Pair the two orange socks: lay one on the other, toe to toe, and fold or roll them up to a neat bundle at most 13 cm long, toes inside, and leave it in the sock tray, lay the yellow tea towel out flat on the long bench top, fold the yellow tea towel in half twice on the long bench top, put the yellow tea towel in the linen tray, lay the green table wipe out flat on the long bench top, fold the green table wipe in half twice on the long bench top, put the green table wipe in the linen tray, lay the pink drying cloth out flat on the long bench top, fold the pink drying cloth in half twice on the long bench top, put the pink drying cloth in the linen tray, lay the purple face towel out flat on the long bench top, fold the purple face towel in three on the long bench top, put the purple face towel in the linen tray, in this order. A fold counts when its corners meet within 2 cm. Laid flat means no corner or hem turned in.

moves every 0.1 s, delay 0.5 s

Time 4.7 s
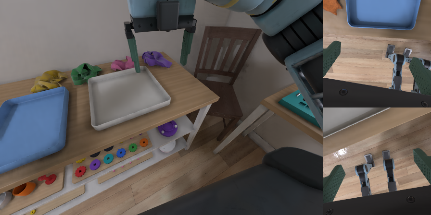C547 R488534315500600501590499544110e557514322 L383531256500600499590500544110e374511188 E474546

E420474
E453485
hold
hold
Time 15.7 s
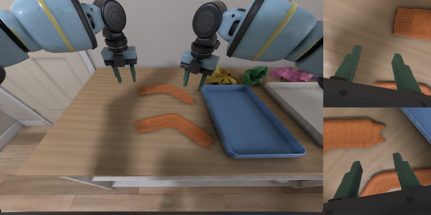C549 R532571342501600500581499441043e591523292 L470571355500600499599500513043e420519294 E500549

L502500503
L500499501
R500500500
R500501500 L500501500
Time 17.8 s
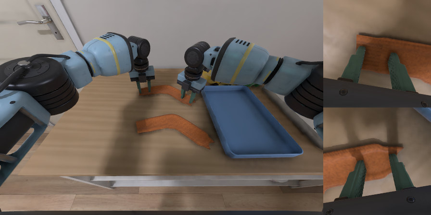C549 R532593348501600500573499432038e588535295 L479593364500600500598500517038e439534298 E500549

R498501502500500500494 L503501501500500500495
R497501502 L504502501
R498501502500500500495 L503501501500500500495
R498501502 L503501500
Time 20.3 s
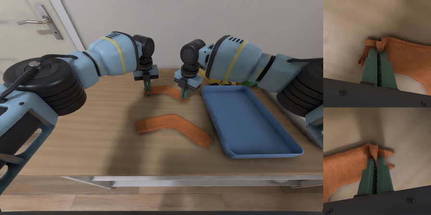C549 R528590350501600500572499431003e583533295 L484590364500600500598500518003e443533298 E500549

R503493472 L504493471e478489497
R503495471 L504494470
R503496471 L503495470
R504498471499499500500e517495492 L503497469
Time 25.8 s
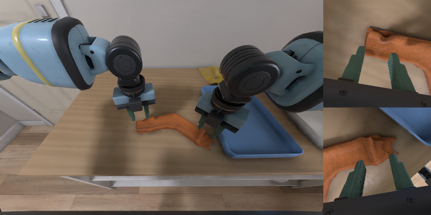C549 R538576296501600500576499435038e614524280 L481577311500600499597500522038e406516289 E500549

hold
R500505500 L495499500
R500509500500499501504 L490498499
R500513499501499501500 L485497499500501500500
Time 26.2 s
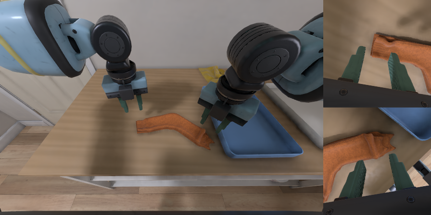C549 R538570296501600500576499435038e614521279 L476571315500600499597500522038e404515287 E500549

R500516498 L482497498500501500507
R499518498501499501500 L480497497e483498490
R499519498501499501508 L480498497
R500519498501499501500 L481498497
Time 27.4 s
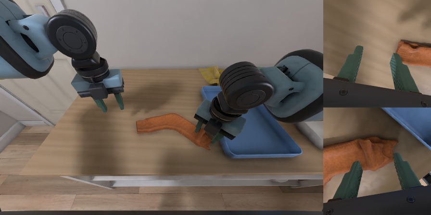C549 R538587295498600502577503437050e616531279 L459569312500600499598500521045e388517278 E500549

L499500499
hold
hold
R499502501500500500494
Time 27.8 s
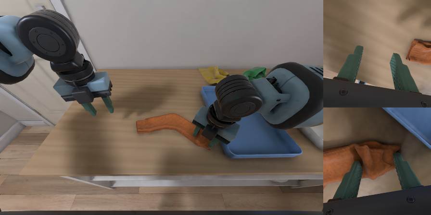C549 R538593295497600502577503437050e616533280 L452569308500600499598500521045e382517273 E500549

R498502502500500500490
R497502503500500500490
R497502503500500500490
R497502503
R498502502500500499495
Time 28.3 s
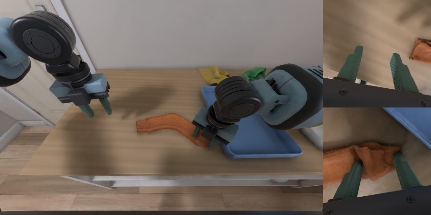C549 R538593295497600502577504437050e616533280 L452569307500600499598500521045e382517273 E500549

R497502502
R497502502500500500493
R497502503
R497502502499500500494
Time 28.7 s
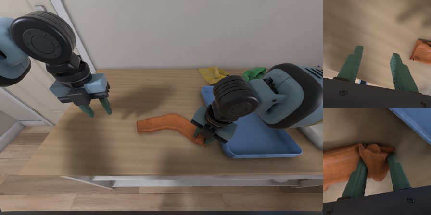C549 R537593296497600503577504437030e615533281 L452569307500600499598500521045e382517273 E500549

R497502502
R497502502500500499496
R497502502
R498502502499500500495
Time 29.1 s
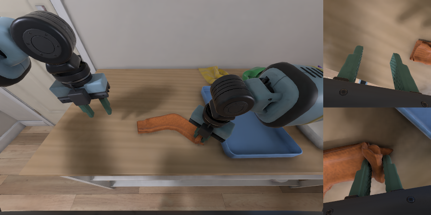C549 R535593297497600503577504437018e614533281 L452569307500600499598500521045e382517273 E500549

R498502503
R497502503
hold
hold
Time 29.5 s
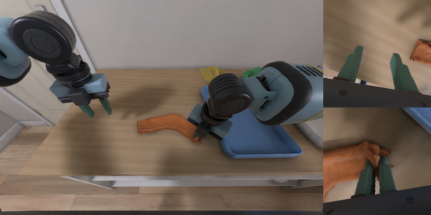C549 R534593298498600503577504437008e612533283 L452569307500600499598500521045e382517273 E500549

hold
hold
hold
R499498500499499498500
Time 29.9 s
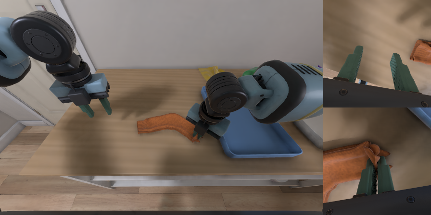C549 R533593299497600502577504436005e611533283 L452569307500600499598500521045e382517273 E500549

R499493501498498497500
R497488502497497495500 L500500500
R496484503496496494500
R495484504495495494500
R494485505495495494500
R492486506496494494500
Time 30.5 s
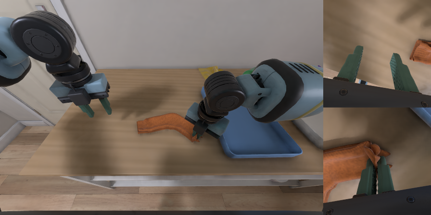C549 R533592299500600501578501437005e610532284 L452569307500600499598500521045e382517273 E500549

R490488506496493494500
R489490507497493494500
R488492508497493494500
R487495508497493494500
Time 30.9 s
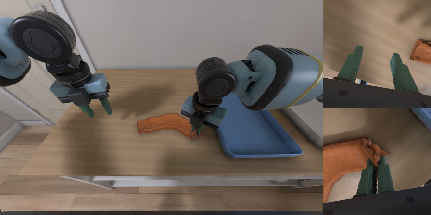C549 R531585301508600495582490443005e603528288 L452569307500600499598500521045e382517273 E500549

R486498508497493494500
R486499509497493494500
R486499508498493495500e473490505
R489499506499495496500e479487502
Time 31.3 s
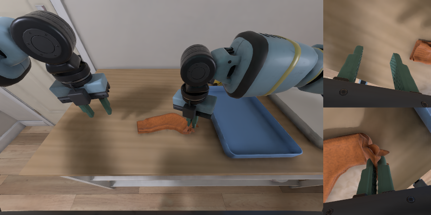C549 R525580304519598490586479454005e593525292 L452569307500600499598500521045e382517273 E500549

R492498504499496497500e485489500
hold
hold
hold
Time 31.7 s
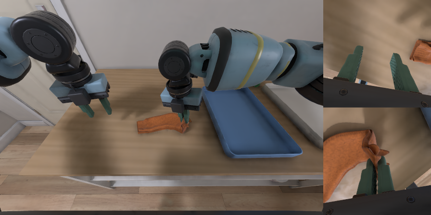C549 R520580307527596489588471462004e581523295 L452569307500600499598500521045e382516273 E500549

hold
R496502501499499499500
R493503503499498497500
R490505504499496496500e480495501
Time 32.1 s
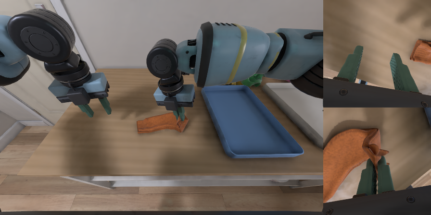C549 R518578308530595489588468466004e577519295 L452568307500600499598500521045e382516273 E500549

R489506504498495495500e475491500
R488506505498495494500
R489507505498495494500
R490509504499495494500
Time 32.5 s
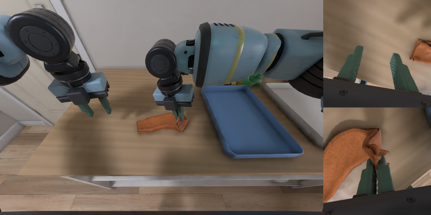C549 R516579309532594488588466467004e574520295 L452568307500600499598500521045e382516273 E500549

R491510504499495495500e477500499
R492512503499496495500e476495497
R493511503499497496500
R495509502499498497500
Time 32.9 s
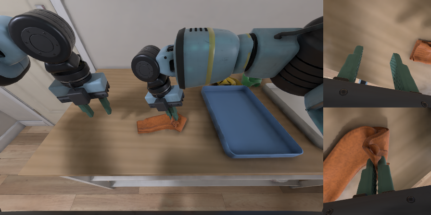C549 R511583311541590488587457475004e563519296 L452569307500600499598500521045e382516273 E500549

R497507501499498497500
R499503501500499498500
hold
R500500500
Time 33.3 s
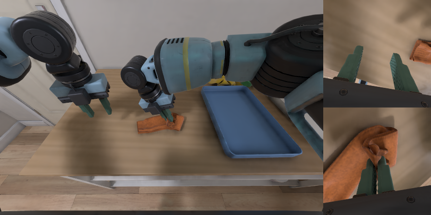C549 R508588313547587489585451480004e554520295 L452569307500600499598500521045e382517273 E500549

hold
hold
hold
hold
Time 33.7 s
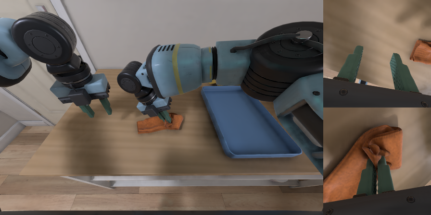C549 R507590313550586490584449482004e551521295 L452569307500600499598500521045e382517273 E500549

hold
R500500500500500500514
R500500500500500500505
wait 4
R500500500500500500509
hold
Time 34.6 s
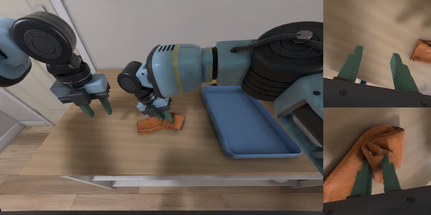C549 R507590313550586490584449481010e551521295 L452569307500600499598500521045e382517273 E500549

hold
hold
hold
hold
R500500500500500500506
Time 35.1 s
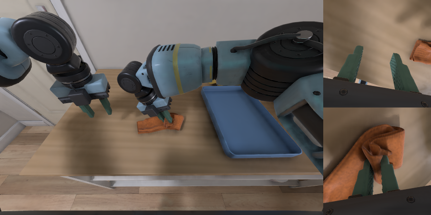C549 R507590313550586490584449482018e551521295 L452569307500600499598500521045e382517273 E500549

hold
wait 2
R497496501
R491489502
R489481503500500502500
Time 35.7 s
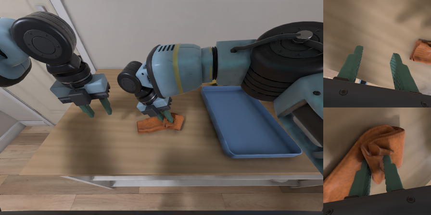C549 R507590313550586490584449482024e551521295 L452569307500600499598500521045e382517273 E500549

R492474502501500505500
R501472501502500510503e521480498
R513475499503500513500
R523479499503500515500
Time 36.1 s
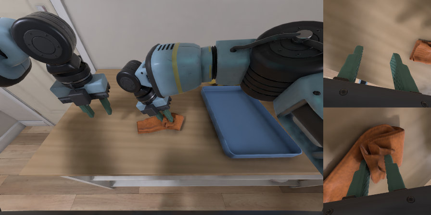C549 R505587313550586489584449482024e550521295 L452569307500600499598500521045e382517273 E500549

R528483499503500516500
R531487500503500515506
R532488500503500512500
R533490501502500510505e549497486
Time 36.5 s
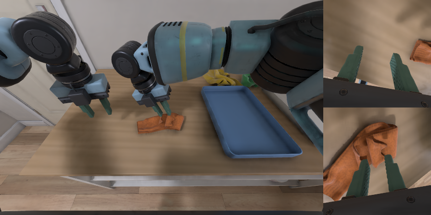C549 R506576314538592492590461480027e558513294 L452569307500600499598500521045e382517273 E500549

R535492501501500509500
R536494500501501508507
R536495499501500507500
R531497499501500505500
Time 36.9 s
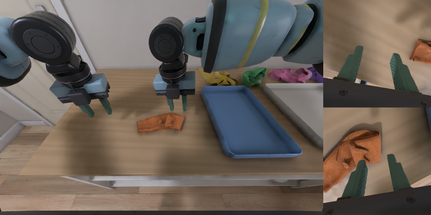C549 R519570313517598497596482479033e583511291 L452569307500600499598500521045e382517273 E500549

R522498500501500504500
R513499500
hold
hold
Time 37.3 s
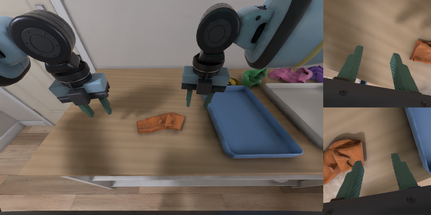C549 R534566313505600499598495479045e603512283 L452569307500600499598500521045e382517273 E500549

hold
R492502500500501501500 L493498500500501500500
R484505500501502503500e492498505 L486496500500502500500
R477510499501503504500 L478495500500503500500
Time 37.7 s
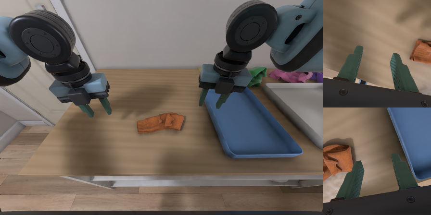C549 R541566313501600500598499479045e611514279 L452569307500600499598500521045e382517273 E500549

R473513499501504504495 L473495500500503500500
R472517500501504505500 L471495501500503500500
R473518500502504505500 L470494501500504500500
R477520499502504505500 L469494500500504500500
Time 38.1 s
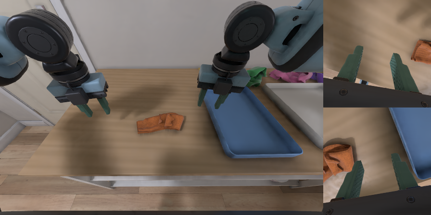C549 R538567313499600501597501477045e609514280 L449568307500600499598500520045e380517271 E500549

R481520499501504505497e493508506 L468495499500504500500
R486522500501504505500 L468497500500503500500
R491523501502504505500 L468499501500503501500e488504481
R495524501 L468500501
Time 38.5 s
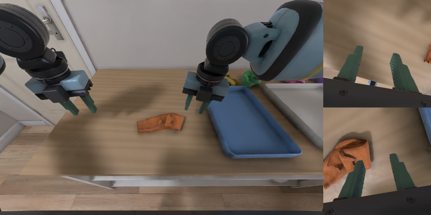C549 R526574313493600503596508472040e603517285 L437566307500600499599500515045e373520264 E500549

R498525500e499511503 L469500500
R498520500 L475500500500500500500
R499514500 L483500500
R500507500 L492500500
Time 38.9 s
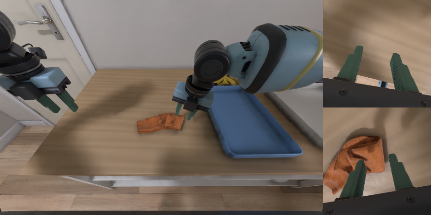C549 R520583313486599506593515466037e602521287 L423564307500600499600500510045e367522255 E500549

L498500500
hold
hold
R499502500500500500494
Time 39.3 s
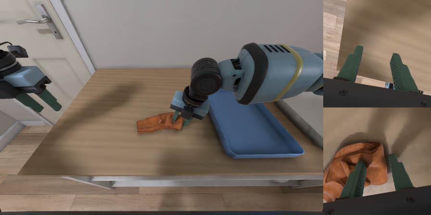C549 R519591313485599506593516466037e601524288 L412564307500600500600500509045e363524249 E500549

R498502501500500500489
R498502501
R498502501499500500495
R498502501
R498503501500500499494
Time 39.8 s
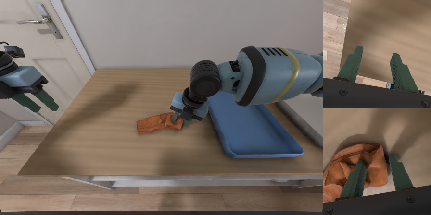C549 R518591313484599507593517466034e601525288 L411564307500600499600500509045e363524249 E500549

R497503501500500499500 L500500500
R497503501499500499494
R497503501
R497504501500500500497
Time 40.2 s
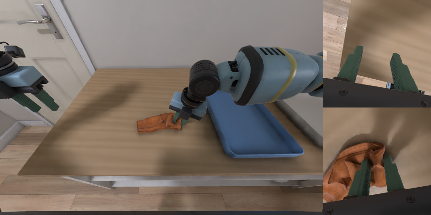C549 R517591314484598506592517466022e600525289 L411564307500600500600500509045e363524249 E500549

R497504501
R497504500
R497504501
R497504501
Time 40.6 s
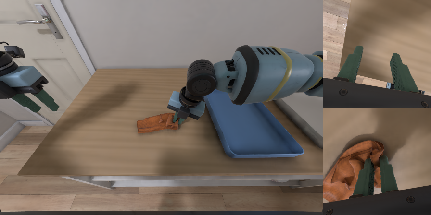C549 R516591314484599506592517466008e598525289 L411564307500600500600500509045e363524249 E500549

hold
hold
hold
hold
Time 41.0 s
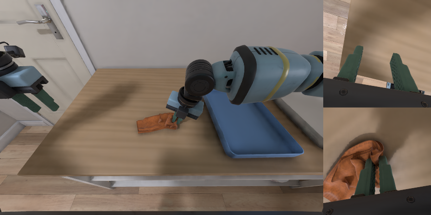C549 R515591315484598507592517466008e598525290 L411563307500600500600500509045e363524249 E500549

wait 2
Re500509501
Re501517502
R500504500499500499500e500517502
R500499500499499497500
R499494500498497495500
R497489499497495492500
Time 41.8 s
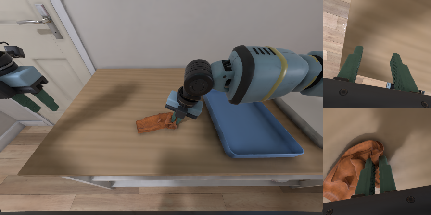C549 R514591315484598507592517466008e597526290 L411564307500600500600500509045e363524249 E500549

R495484500497493490500
R493482500497492490500
R491484500498492491500
R488486500499492491500
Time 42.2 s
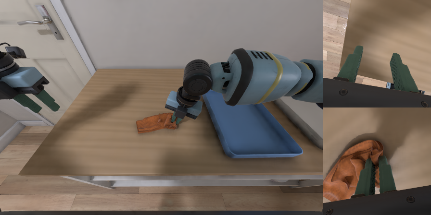C549 R514591315486599505593515467008e596530291 L411564307500600500600500509045e363524249 E500549

R486488499498492491500
R484491500499491492500e468487503 Le500501500
R483495500499491492500
R483497498500491492500
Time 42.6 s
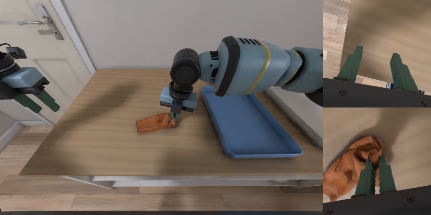C549 R512585315500600500597500476008e586525294 L411564307500600499600500509045e363524249 E500549

R483498497500491492500
R483499496500491493500
R483500495500491493500
R484502495500492493500e472496497
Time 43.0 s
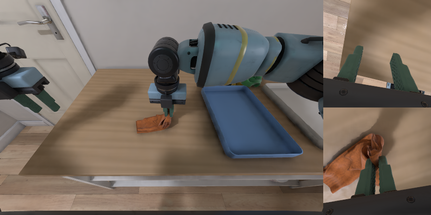C549 R505580314514599499599486491008e572519295 L411564307500600499600500509045e363524249 E500549

R484504496500493494500
R484507496501493495500
R485510496501493495500
R487513497501494495500
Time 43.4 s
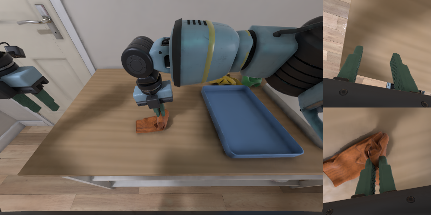C549 R498579313524597501597476503008e560519295 L411564307500600500600500509045e363524249 E500549

R489513498501495496500
R492510498501497497500
R495507498e492509500
R498504499500499499500
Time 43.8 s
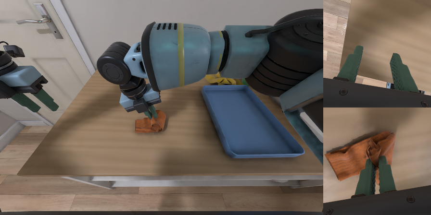C549 R491582310533594505593467514008e548518294 L411563307500600499600500509045e363524248 E500549

hold
hold
hold
R498501500500500501500
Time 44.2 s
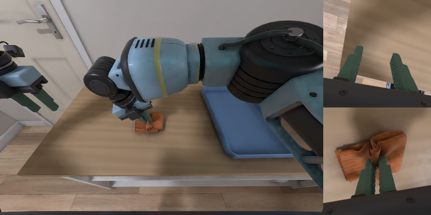C549 R487586310537593508591462518008e542522293 L411563307500600499600500509045e363524248 E500549

R496503500499500502500
R495504499499500503500
R495503499499500502508
R497502499500500501500
R498501499500500501512
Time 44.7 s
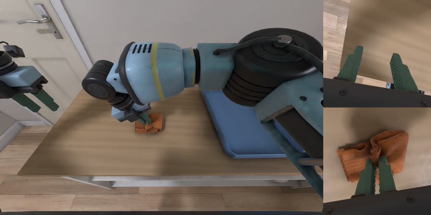C549 R487587310537593508591462519008e542523293 L411563307500600499600500509045e363524248 E500549

R498499500
R497498500e498505500
Re499512502 Le500499500
Re501516503
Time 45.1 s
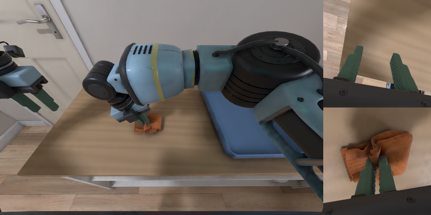C549 R485588309535594507592465519016e542524294 L411563307500600499600500509045e363524248 E500549

R500501501500500499504e501518502
R498496501e499511500
R497495499
R495489498e496501499
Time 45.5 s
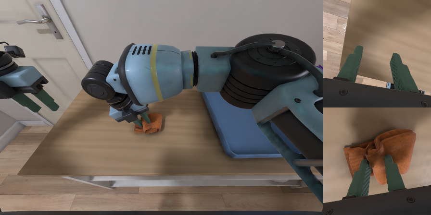C549 R484589310534594507592465519024e542528294 L411565307500600500600500509045e363524249 E500549

R494482499500500501509
R496477500500501503500
R501473502499502506507e511476500
R512476504498503509500e527468502
